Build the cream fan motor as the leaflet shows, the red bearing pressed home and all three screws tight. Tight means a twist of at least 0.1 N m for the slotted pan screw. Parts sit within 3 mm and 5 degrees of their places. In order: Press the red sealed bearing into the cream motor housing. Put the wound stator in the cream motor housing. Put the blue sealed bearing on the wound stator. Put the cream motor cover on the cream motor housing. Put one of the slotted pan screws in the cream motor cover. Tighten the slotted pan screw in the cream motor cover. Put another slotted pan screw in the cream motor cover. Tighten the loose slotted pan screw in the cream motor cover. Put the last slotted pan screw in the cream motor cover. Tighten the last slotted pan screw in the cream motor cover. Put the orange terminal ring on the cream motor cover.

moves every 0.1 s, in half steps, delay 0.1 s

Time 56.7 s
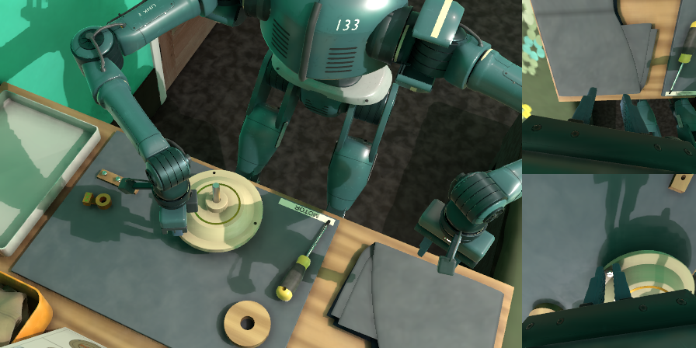C556 R470760389499600500478500598014e431701452 L589731359500600501423500564040e651685400

R503500495498380499500
R503500495500380500500
R505502496500380500500
R505500498500382500500
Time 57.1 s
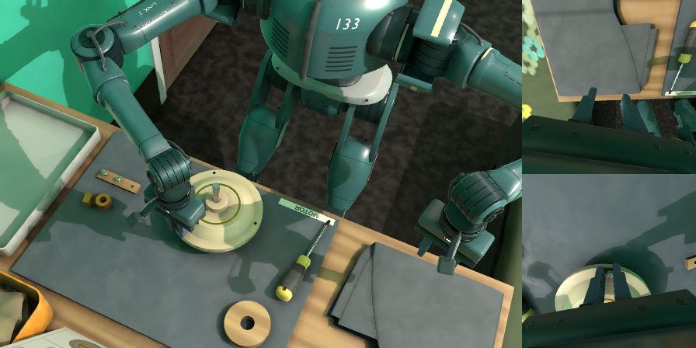C556 R470760387499600499410500543014e431699451 L588731359500600501423499564040e651685400

R506500501500400500494
R503500502500480500500
R497502501500570500500
R496502503501610498500
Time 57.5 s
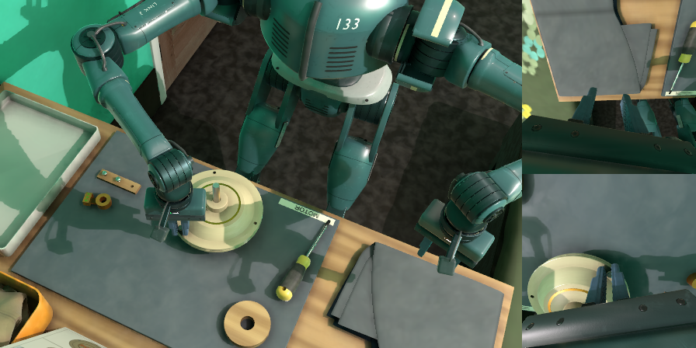C556 R471760387500600499400500507010e431698451 L589731359500600501423499564040e651685400

R496502503501618498497
R497502505502620501500
R499502506502622501500
R502502505500620500500
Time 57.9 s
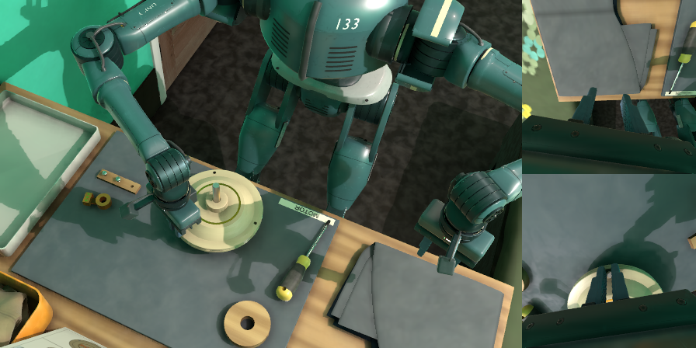C556 R469760388499600500442499581010e431700451 L588731359500600501423500564040e651685400

R502502505500620500500
R504502505500620500500
R505502503498604499504
R505502498498526499500e500498500
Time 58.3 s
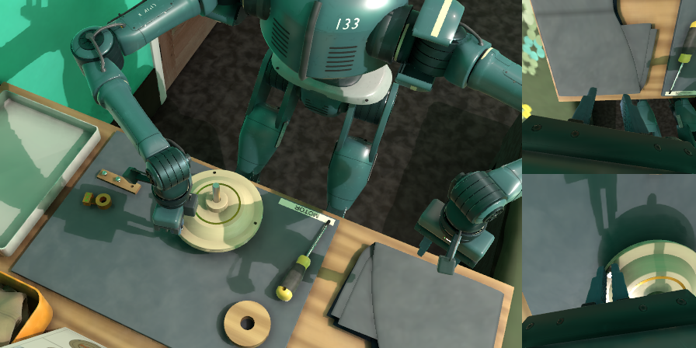C556 R469760389498600501525500597010e431701452 L588731360500600501423500564040e651685400

R503502495499442497500
R500502496501402498500
R497502496500394500500
R501500494498392499500
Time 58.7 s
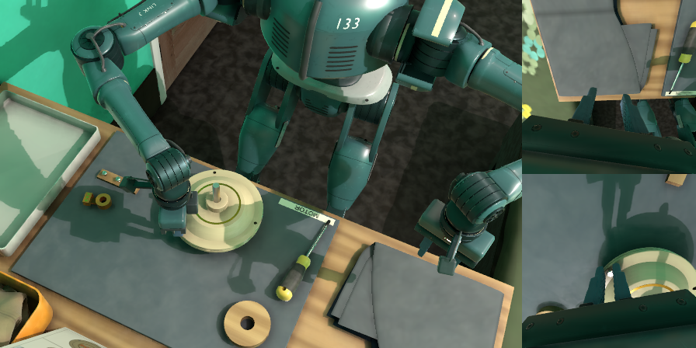C556 R470760389499600500485500599014e431700452 L589731359500600501423499564040e651685400

R503498495498392499500
R503498495500394500500
R503500495500392500500
R504500497500392500500
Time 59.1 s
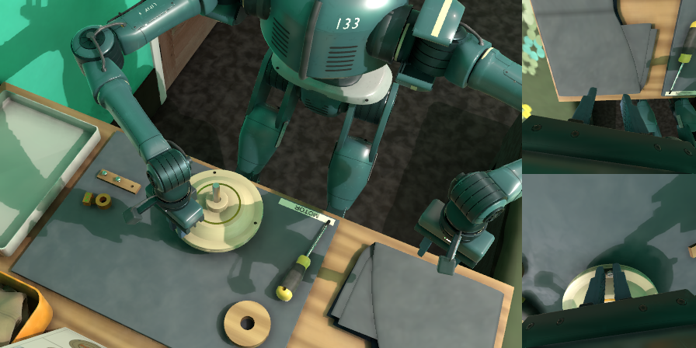C556 R470760387500600499419500558014e431699451 L589731359500600501423500564040e651685400

R504500500500408500494
R502500501500488500500
R497502501500570500500
R496502503500610500500
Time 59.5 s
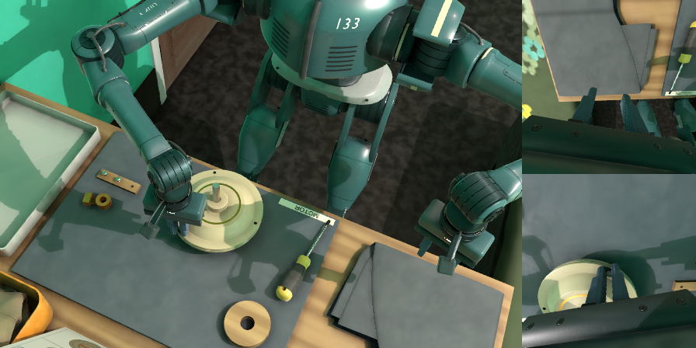C556 R470760387500600499408500538010e431699451 L588731359500600501423500564040e651685400

R496502503500620500497e499502502
R498502503500620500500
R500502504500620500500
R502502505500618500500
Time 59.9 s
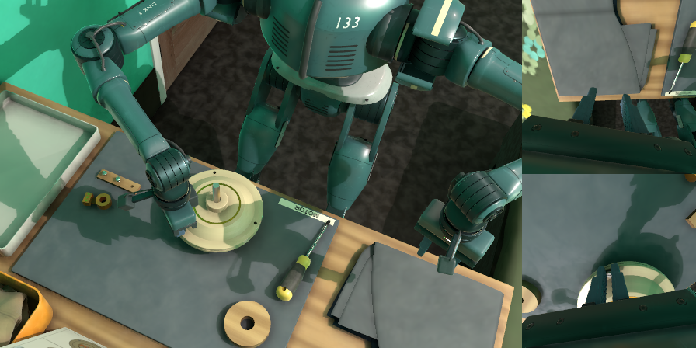C556 R469760388499600500462500592010e431700452 L588730360500600501423500564040e651684400

R503502504500604500504
R503502499500520500500
R503502495499432497500
R501500494499390497500
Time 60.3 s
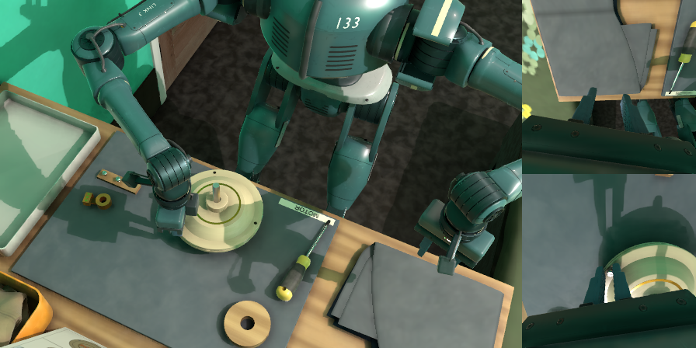C556 R470761388499600500489500599014e431701452 L589731359500600501423499564040e651685400

R500500496498382499500
R503500495500380500500
R503500495500382500500
R505498496500380500500
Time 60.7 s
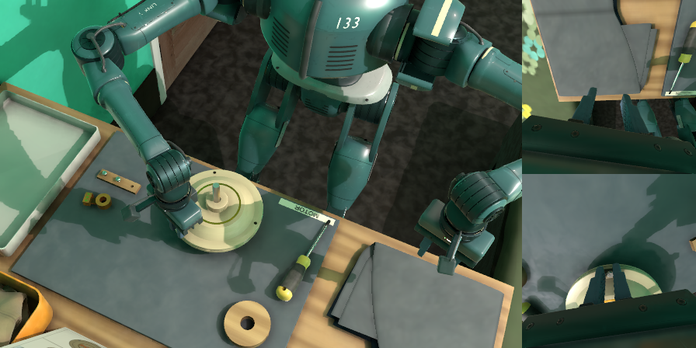C556 R470761388500600500423500563014e431700451 L589731359500600501423500564040e651685400

R505498498498396499494
R502500501500480500500
R496502503500568500500
R496502503500610500500e496496503
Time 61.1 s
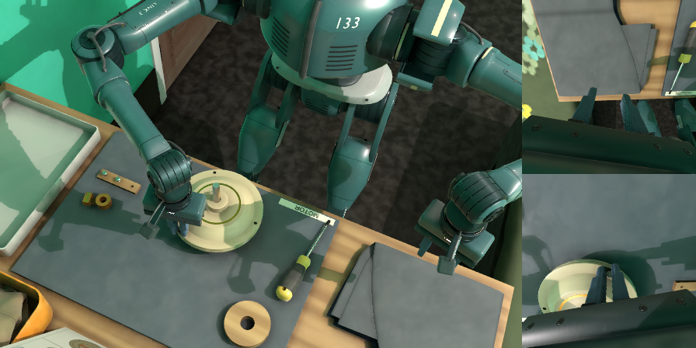C556 R470760387500600499404500529010e431699451 L588731359500600501423500564040e651685400

R498502503500618500500
R497502505502622501497
R500502504500620500500
R502502505500620500500
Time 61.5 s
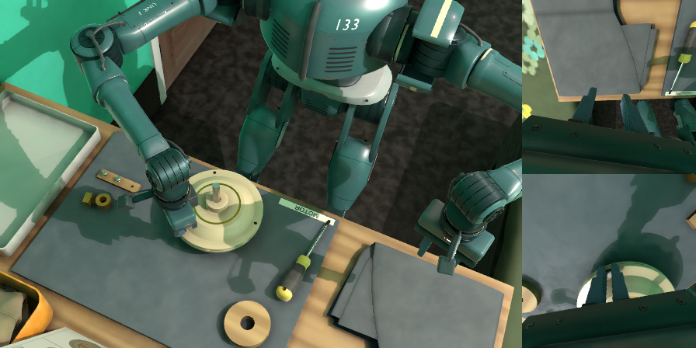C556 R469760388499600500462500592010e431699451 L588730359500600501423500564040e651685400

R503502504500604500504
R503502499501520498500
R502500497499432497500
R500502496498390499500
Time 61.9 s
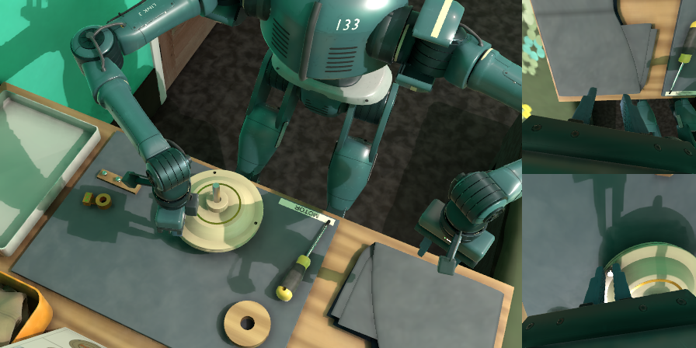C556 R470761389499600500499500600014e431700452 L589731359500600501423499564040e651685400

R501500494498382499500
R503500495500382500500
R503500495500382500500
R504500497500382500500
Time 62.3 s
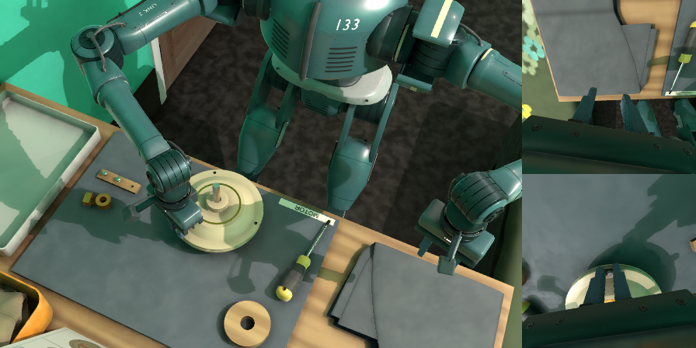C556 R470761388500600500423500563014e431699451 L589731359500600501423499564040e651685400

R505500498500396500494
R503500499500480500500
R496500503500570500500
R495500504500612500500
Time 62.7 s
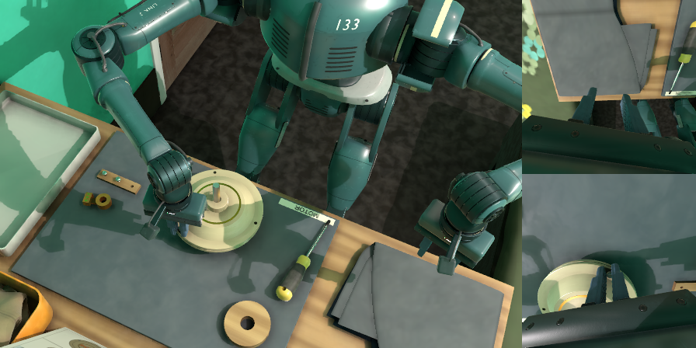C556 R470760387500600499404500529010e432699451 L588731359500600501423500564040e651685400

R497500505500618500500
R499500506500618500497
R500502504500618500500
R502502505500620500500
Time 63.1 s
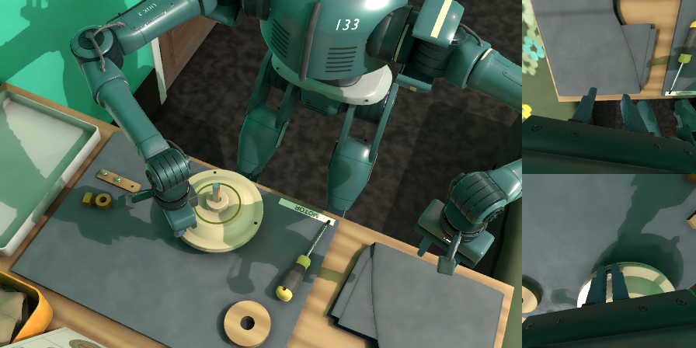C556 R469761388499600499462500593010e431700452 L588731359500600501423500564040e651685400

R504502505501610498500
R503502502501570498500e500498500
hold
hold
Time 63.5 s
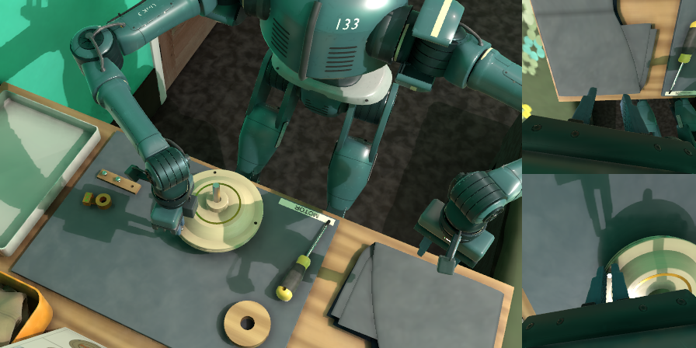C556 R469761389499600501526500597010e431701452 L588730360500600501423500564040e651685400

hold
R503500495498450499504
R504500493498400499500
R504500493498380499500
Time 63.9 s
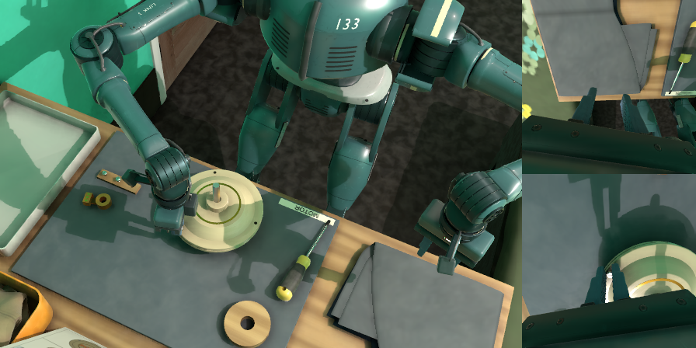C556 R470761389499600500501500600014e431700452 L589731359500600501423500564040e651685400

R501498494500380500500
R501498494500380500500
R503498495500380500500
R505500496500382500500
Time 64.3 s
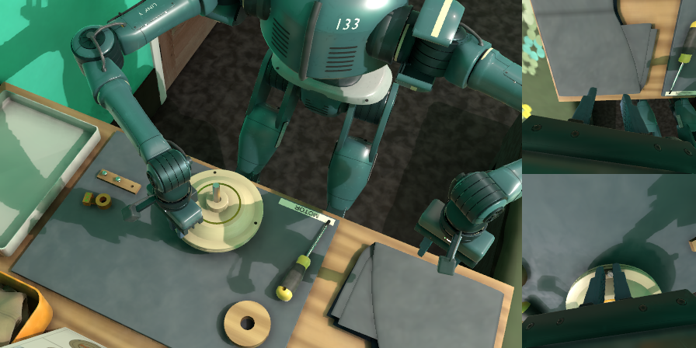C556 R470760387499600500423500563014e431699451 L589731359500600501423499564040e651685400

R505500498500396500494
R502500501500478500500
R499498502500570500500
R496498503500610500500
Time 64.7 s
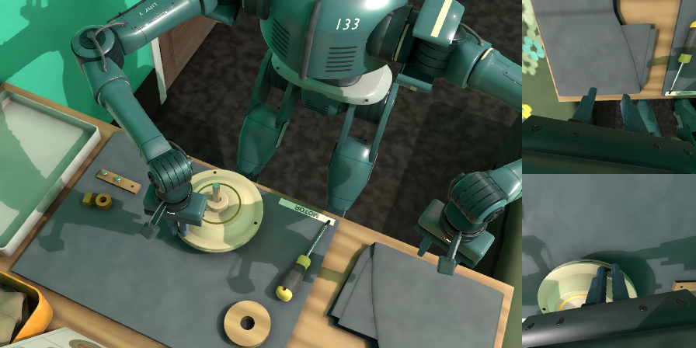C556 R470760387499600499408500539010e431699451 L588731359500600501423500564040e651685400

R498498503500620500497
R500498504500622500500
R500498504500620500500
R503500504500618500500e499502502
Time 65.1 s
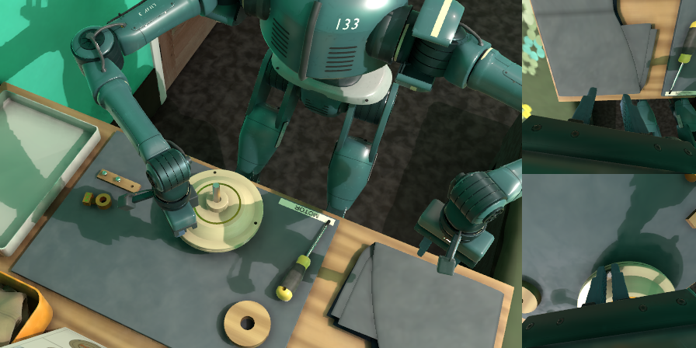C556 R469760388499600500462500593010e431700451 L588731359500600501423500564040e651685400

R503500504498602499504
R503500499498522499500
R502500497500432500500
R501500494501388498500
